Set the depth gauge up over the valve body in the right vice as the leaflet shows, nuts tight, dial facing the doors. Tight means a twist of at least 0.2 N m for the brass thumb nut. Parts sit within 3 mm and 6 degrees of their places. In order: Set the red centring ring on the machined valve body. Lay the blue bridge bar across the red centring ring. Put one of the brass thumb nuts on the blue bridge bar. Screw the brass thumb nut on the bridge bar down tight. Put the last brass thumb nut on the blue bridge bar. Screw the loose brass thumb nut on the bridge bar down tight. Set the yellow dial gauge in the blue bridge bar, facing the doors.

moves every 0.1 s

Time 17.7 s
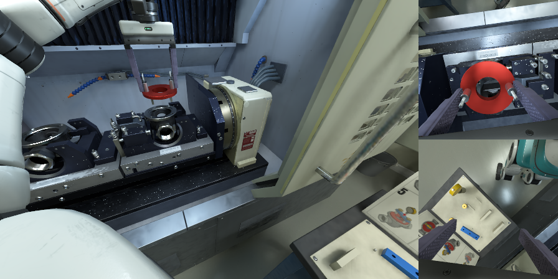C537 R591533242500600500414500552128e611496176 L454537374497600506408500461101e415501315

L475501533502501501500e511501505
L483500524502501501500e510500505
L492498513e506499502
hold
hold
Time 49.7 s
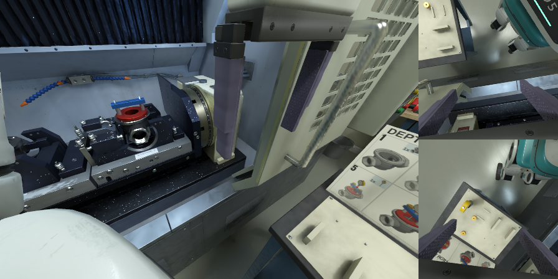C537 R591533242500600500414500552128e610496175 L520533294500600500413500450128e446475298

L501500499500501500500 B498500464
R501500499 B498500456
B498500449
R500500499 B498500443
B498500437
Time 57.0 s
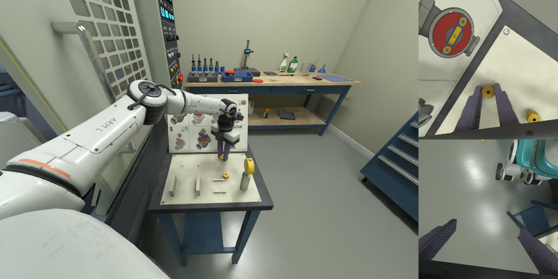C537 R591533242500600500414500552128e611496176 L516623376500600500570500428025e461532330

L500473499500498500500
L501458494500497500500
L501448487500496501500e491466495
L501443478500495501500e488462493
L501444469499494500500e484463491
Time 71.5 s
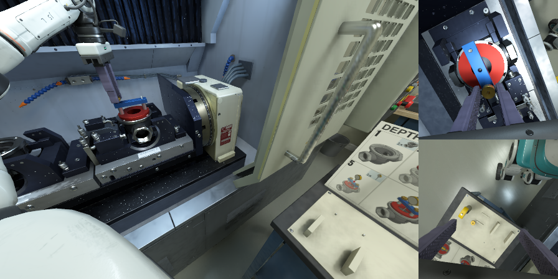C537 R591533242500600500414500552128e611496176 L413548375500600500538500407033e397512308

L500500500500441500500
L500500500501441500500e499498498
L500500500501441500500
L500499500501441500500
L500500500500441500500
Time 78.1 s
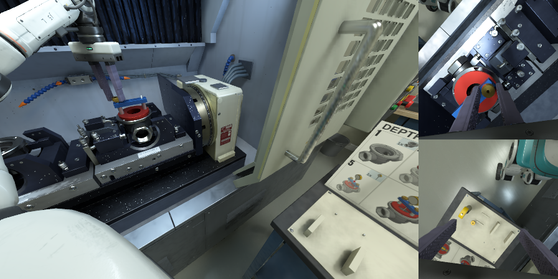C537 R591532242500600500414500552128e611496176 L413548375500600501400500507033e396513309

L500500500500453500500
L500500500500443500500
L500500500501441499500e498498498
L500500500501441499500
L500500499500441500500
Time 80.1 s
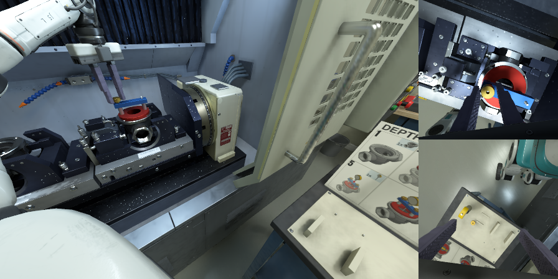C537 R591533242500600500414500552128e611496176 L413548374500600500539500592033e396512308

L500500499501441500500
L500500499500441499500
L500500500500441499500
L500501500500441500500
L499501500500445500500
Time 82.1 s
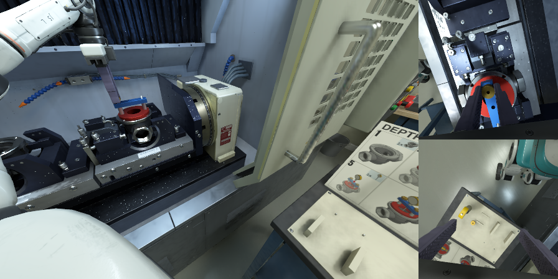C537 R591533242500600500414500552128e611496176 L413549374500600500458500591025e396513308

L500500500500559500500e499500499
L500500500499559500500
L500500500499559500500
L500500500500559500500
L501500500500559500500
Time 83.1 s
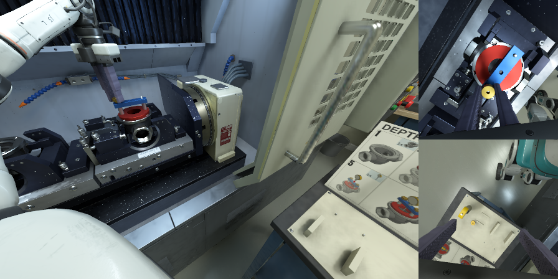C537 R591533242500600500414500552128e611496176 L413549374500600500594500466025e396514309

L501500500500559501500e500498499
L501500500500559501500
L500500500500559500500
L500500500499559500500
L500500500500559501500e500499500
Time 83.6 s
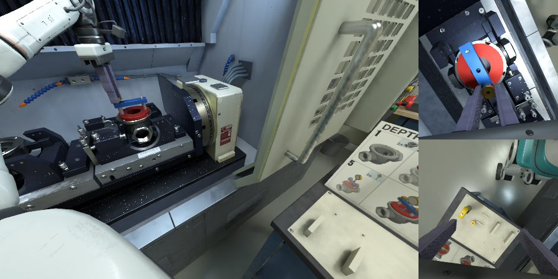C537 R591533242500600500414500552128e611496176 L413549374500600500521500402025e396514309

L501500500500559501500
L501500500499559500500
L500500500499559500500e501499500
L500500500500559500500
L500500500500559501500
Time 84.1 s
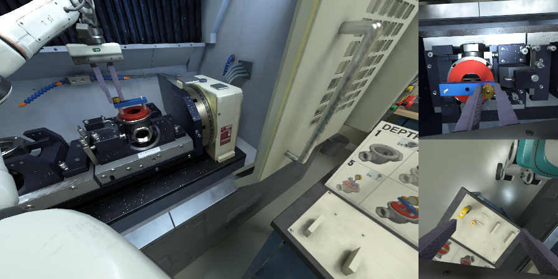C537 R591533242500600500414500552128e611496176 L413549374500600501415500448025e396514309

L500500500500559501500e500499500
L500500500499555501500
L500500500499534501500
L500500500500512500500
L500500500500502500500
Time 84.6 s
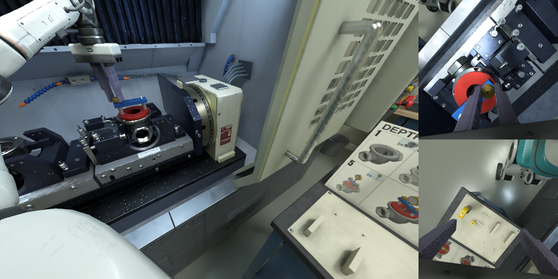C537 R591533242500600500414500552128e611496176 L413549374500600500400500509025e396514309

hold
L500500500500500500510
L500500500500500500508
hold
hold
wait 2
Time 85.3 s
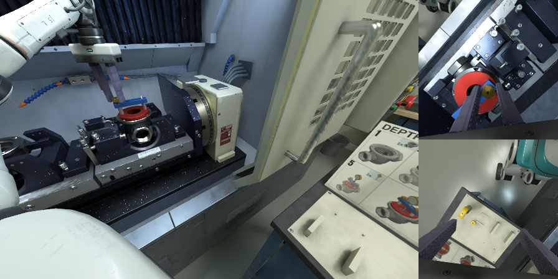C537 R591533242500600500414500552128e611496176 L413549374500600500400500509033e396514309

L500500500500496500500
L500500500500475500500
L500500500500453500500e500497499
L500500500500443500500
L500500500500441500500
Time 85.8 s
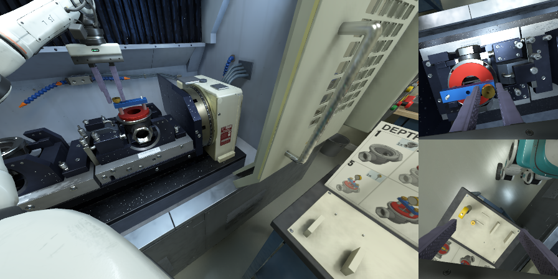C537 R591533242500600500414500552128e611496176 L413549374500600500412500452033e396514309

L500501499500441500500
L500500500501441500500e499498498
L500500500501441500500
L500499500500441500500
L500500500500441499500
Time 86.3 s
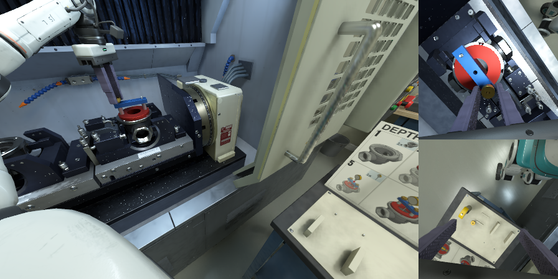C537 R591533242500600500414500552128e611496176 L413549374499600500505500400033e396513309

L500500500501442499500
L500501500501442500500e499498498
L500500500500441500500
L501499500500441500500
L500500500501441500500
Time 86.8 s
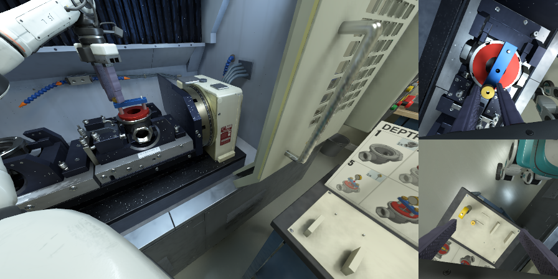C537 R591533242500600500414500552128e611496176 L413549374500600500592500460033e396513308

L500500500501441500500e499498498
L500500500501441500500
L500500500500441500500
L500500500500441499500
L500500500501441500500
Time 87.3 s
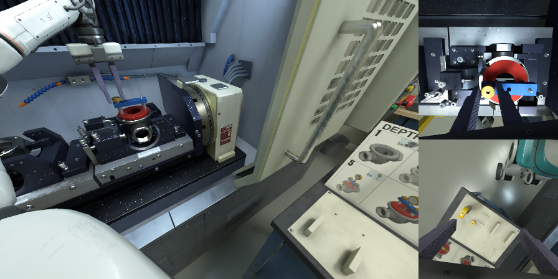C537 R591532242500600500414500552128e611496176 L413549374500600500567500574033e396512308

L500500500500442500500
L500500500500442500500
L500500500500441500500
L500500500500441500500
L500500500501441500500
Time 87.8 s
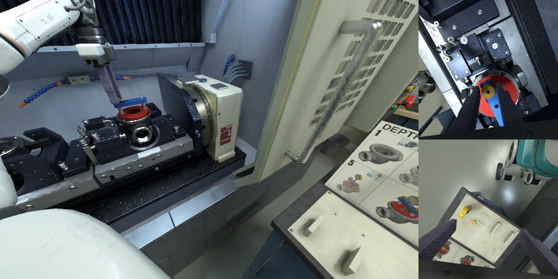C537 R591532242500600500414500552128e611496176 L413548374500600500464500593033e396513308

L500500500501441500500
L500500500500445499500e500497499
L500500500500466499500
L500500500500488500500
hold
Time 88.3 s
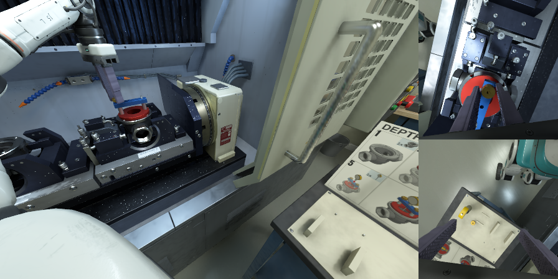C537 R591533242500600500414500552128e611496176 L413549374500600500415500552033e396512308

hold
L500500500500501500467
hold
hold
hold
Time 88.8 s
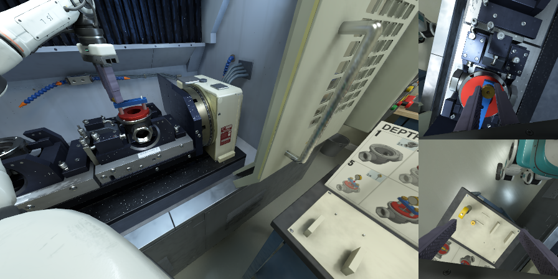C537 R591533242500600500414500552128e611496176 L413549374500600500415500553025e396512308

hold
hold
L500500500500504500500
L500500500500525500500
L500500500500547500500
L500500500500557500500
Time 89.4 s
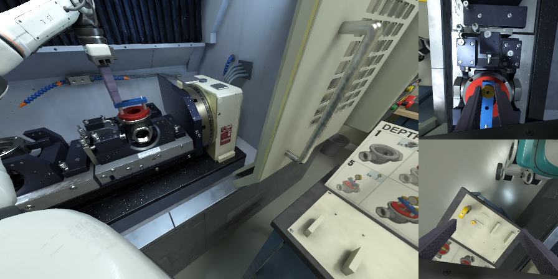C537 R591533242500600500414500552128e611496176 L413549374500600501440500580025e396513308

L500500500499558501500
L500500500499559501500e501498499
L500500500500559500500
L500500500500559500500
L500500500499559500500
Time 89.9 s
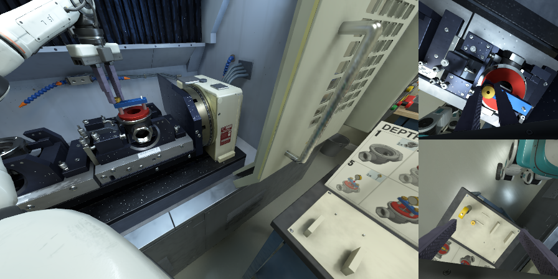C537 R591533242500600500414500552128e611496176 L413549374500600501546500589025e396514308

L500500500499559500500
L500500500500559500500e500499500
L500500500500559501500
L500500500500559501500
L501500500499559500500
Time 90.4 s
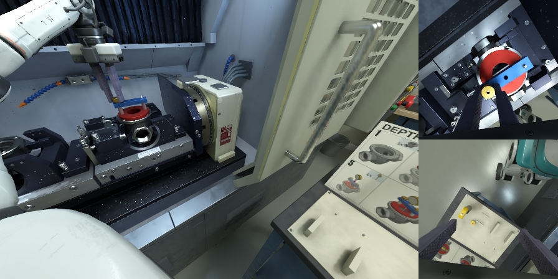C537 R591533242500600500414500552128e611496176 L413549374500600501600500498025e396514309

L501500500499559501500
L501500500500559501500e500498499
L500501500500559500500
L500500500500559500500
L500500500500559500500
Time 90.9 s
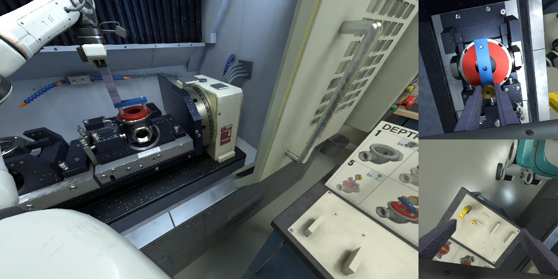C537 R591532242500600500414500552128e611496176 L413549374500600500541500409025e396514309

L501500500500559500500e500498500
L501500500499559501500
L501500500499559501500
L500500500499559500500
L500500500499559500500e500499499
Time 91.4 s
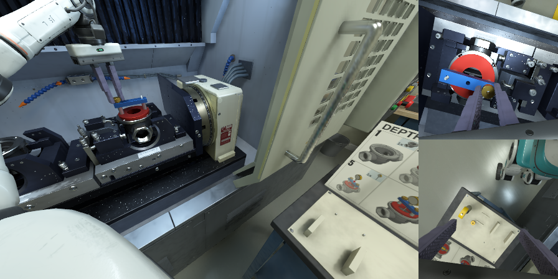C537 R591532242500600500414500552128e611496176 L413549374500600500436500423025e396515309

L500500500499559500500
L501500500499559500500
L500500500500555501500e500499500
L500500500500534501500
L500500500500512501500
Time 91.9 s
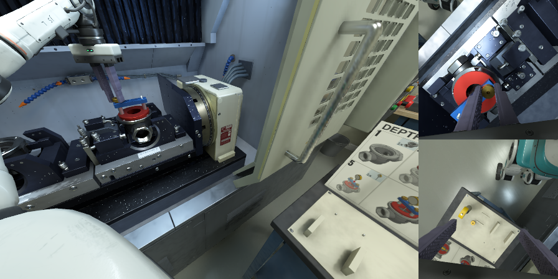C537 R591533242500600500414500552128e611496176 L413549374500600500400500508025e396514309

hold
hold
L500500500500500500510
L500500500500500500508
hold
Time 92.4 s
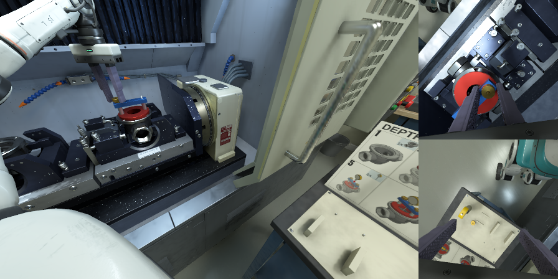C537 R591533242500600500414500552128e611496176 L413549374500600500401500510035e396514309

hold
L500500500500496501500
L500500500500477500500
L500500500500456500500
L500500500500447500500
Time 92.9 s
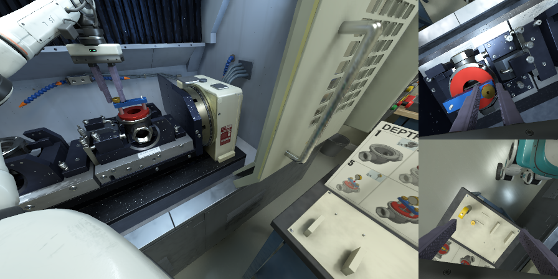C537 R591533242500600500414500552128e611496176 L413549374500600500403500476033e396514309

L500500500500446500500e500497498
L500500500501445500500
L500500500501445500500
L500501500500445499500
L500500500500445499500
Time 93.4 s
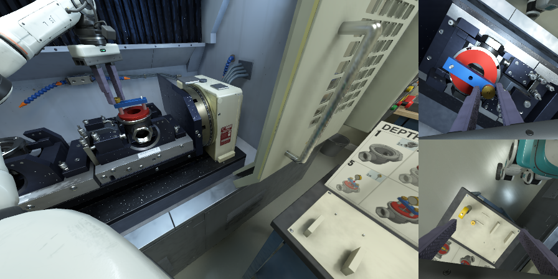C537 R591533242500600500414500552128e611496176 L413549374500600500482500402033e396514309

L500500500501446500500e499497498
L500500500501446500500
L500499499501445500500
L500500500500445499500
L500500500500446499500
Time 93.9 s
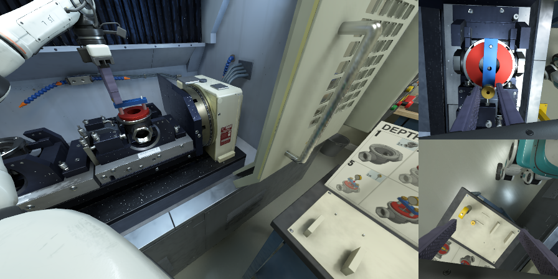C537 R591533242500600500414500552128e611496176 L413549374500600500575500434033e396514308

L500500500500446500500e501496499
L500500500500445500500
L500499500501449500500
L500500500501469500500
L500500500500489500500
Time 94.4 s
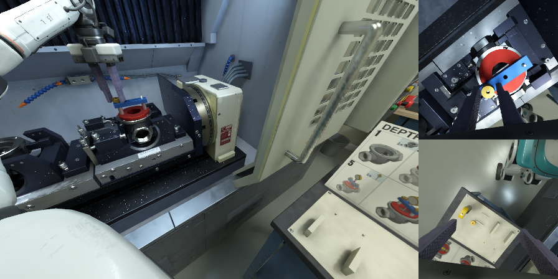C537 R591533242500600500414500552128e611496176 L413549374500600501600500508033e396513308

hold
hold
L500501500500500500467
hold
hold
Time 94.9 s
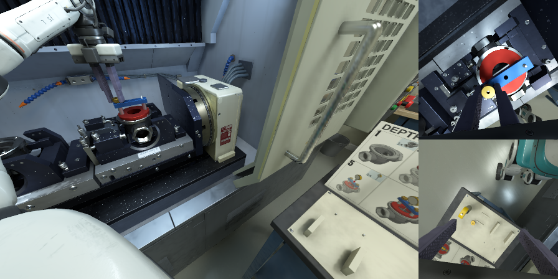C537 R591533242500600500414500552128e611496176 L413549374500600500600500509025e396513308

hold
L500500500500504500500
L500500500500524500500
L500500500500545500500
L500500500500554500500
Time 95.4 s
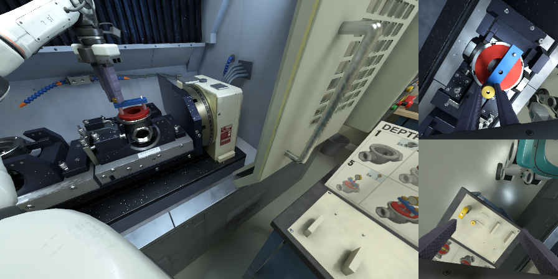C537 R591533242500600500414500552128e611496176 L413549374500600500596500474025e396514308

L500500500500556500500e500498500
L500500500500556501500
L501500500500556501500
L500500500499556501500
L500500500499556500500
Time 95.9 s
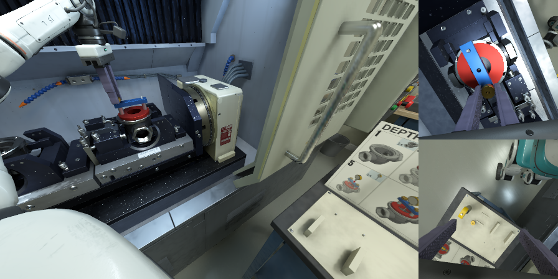C537 R591533242500600500414500552128e611496176 L413549374500600500514500401025e396514308

L501500500499556500500e501498500
L501500500499556500500
L501500500499556500500
L500500500499556500500
L500500500499557501500
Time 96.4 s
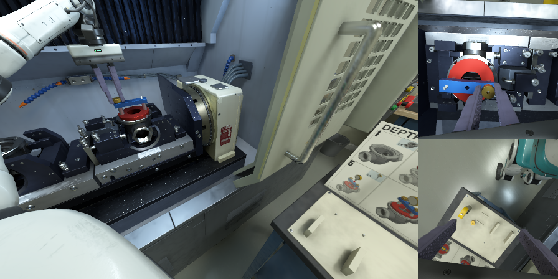C537 R591533242500600500414500552128e611496176 L413549374500600500420500440025e396514309

L500500500500553501500e500498499
L501500500500533500500
L501500500500512500500
L500500500500503500500
hold
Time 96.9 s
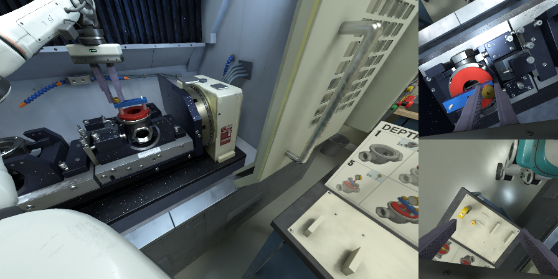C537 R591533242500600500414500552128e611496176 L413549374500600500403500476025e396514308

hold
L500500500500500500521
hold
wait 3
L500500500
L501498500
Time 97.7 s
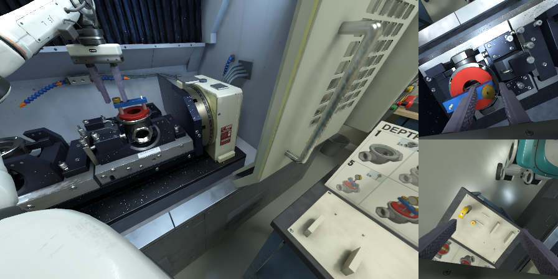C537 R591533242500600500414500552128e611496176 L413549374500600501403500476046e396514308

L502486499500495500500e506487499
L506474496500490500500e510476496
L520474485500485500500e505476491
L534481473500482500500e497483487
L541488467500482500500e495490488
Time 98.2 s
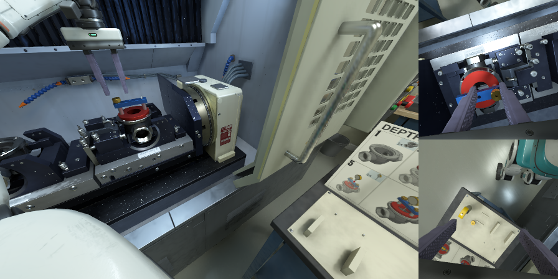C537 R591533242500600500414500552128e611496176 L419540370500600500409500459046e397505305

L544493465500481500500e496493491
L546496465499481500500e499496496
L546497465499481499500e502498501
L546498465499481499500e505500504
L547498465500481499500e508499507
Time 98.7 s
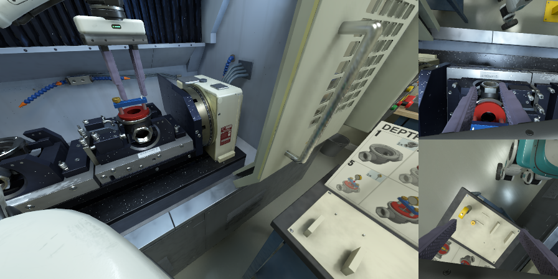C537 R591533242500600500414500552128e611496176 L446536349499600501432500427046e398502303

L547498464500481499500e511493505
L547499464499481498500e514489504
L547498465499482498500e518486504
L547498465499482499500
L547498464500481499500
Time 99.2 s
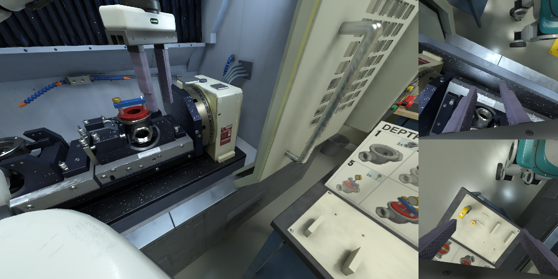C537 R591533242500600500414500552128e611496176 L472535330499600500461500408046e407495305

L547499464500481499500e526476495
L547498465499481498500e529474492
L547498465499481498500e532474490
L547498465500481499500e535481495
L547498464500481499500e538484497
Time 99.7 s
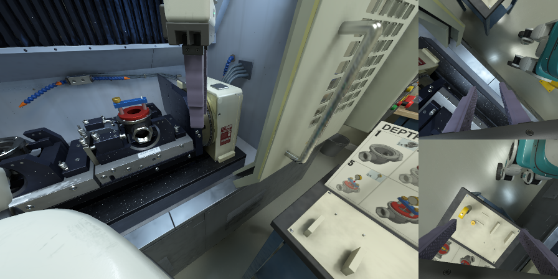C537 R591533242500600500414500552128e611496176 L497534311499600501497501400046e425481302

L547498465499482498500e538483491
L544498467500483498500
L538498471500485499500
L530499478500488499500
L517500488
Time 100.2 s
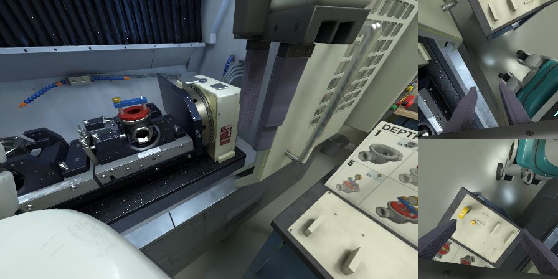C537 R591533242500600500414500552128e611496176 L518533295499600501527501404046e444473295

hold
L500499500499500499500
hold
B500500499
B500500493
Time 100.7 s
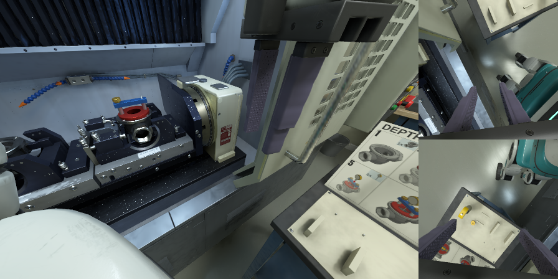C537 R591533242500600500414500552128e611496176 L519533294500600500528500404046e445473295

B500500481
B500500467
R501500499 L501500499 B500500455
B500500445
R500500499 B500500437
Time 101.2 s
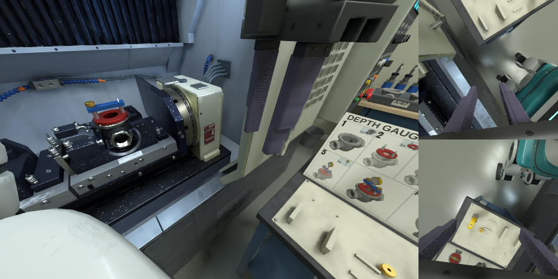C537 R592533242500600500414500552128e610496173 L520533294500600500528500404046e447473296

R500500499 B500500431
B500500427
L501500500 B500500426
B500500428
B500500433
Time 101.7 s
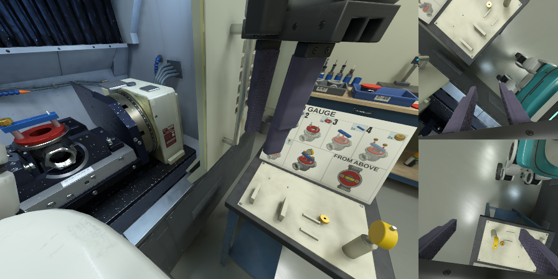C537 R592533242500600500414500552128e611496176 L520533294500600500528500404046e445473295

B500500440
L499500500 B500500448
B500500459
B500500472
R499500501 B500500485
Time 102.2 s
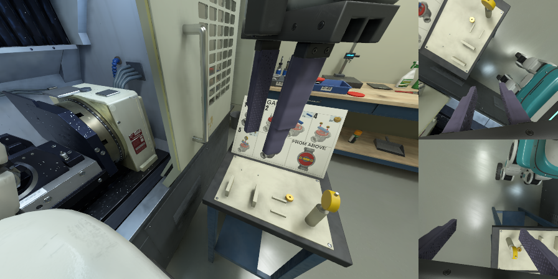C537 R592533242500600500414500552128e611496176 L520533294500600500528500404046e445473295

L499500501
hold
R500500501
hold
hold
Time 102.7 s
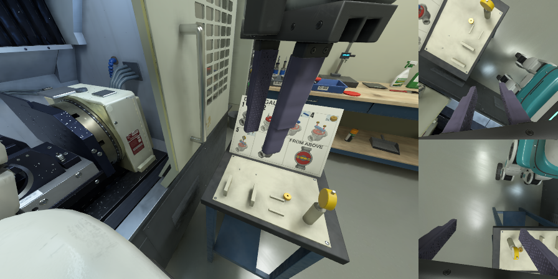C537 R591533242500600500414500552128e611496176 L519533294500600500528500404046e445473295

hold
L511508506500502500500
L523516513500505500500
L534524519500507500500
L541530523500509500500
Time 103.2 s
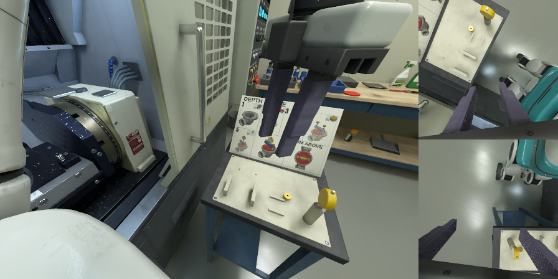C537 R591533242500600500414500552128e611496176 L531541300500600500520500402046e454476298

L545535524500510500500e544519512
L546537524500510499500e544522510
L545540524501510499500
L543542524501510499500
L541544523500510499500
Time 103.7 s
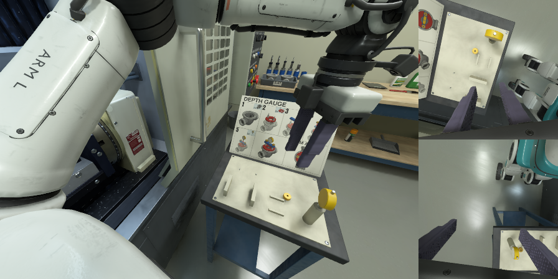C537 R591533242500600500414500552128e611496176 L555562313499600499501499400046e478490305

L538547522500509499500
L535551520501506499500
L531553517501503499500
L525554513501502499500
L518553510501502499500
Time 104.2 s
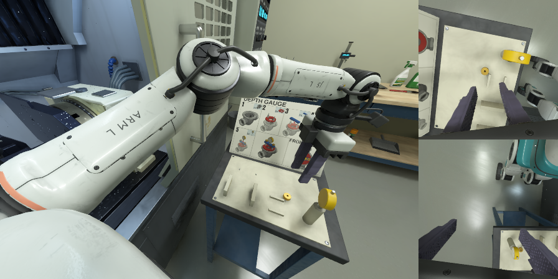C537 R591533242500600500414500552128e611496176 L571590322499600499493499400046e498513305

L511545506
L505534503501501499500
L502518501
hold
hold
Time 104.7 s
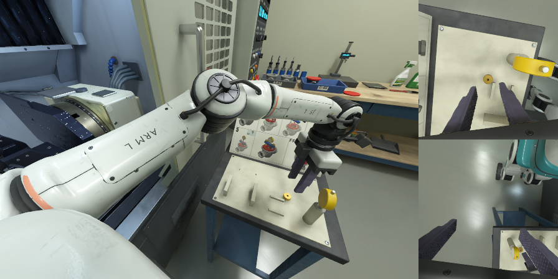C537 R591533242500600500414500552128e611496176 L573603323500600500491500400046e501522306

hold
hold
hold
L500510500
L500521500
L501529500e500521504
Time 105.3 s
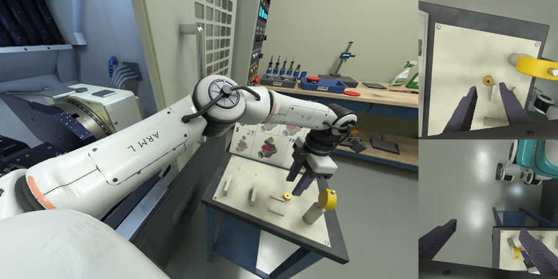C537 R592533242500600500414500552128e611496176 L573607324500600500491500400046e502525306

L501531500e500525505
L500530500e501520502
L500526500
L500520500
L501515500
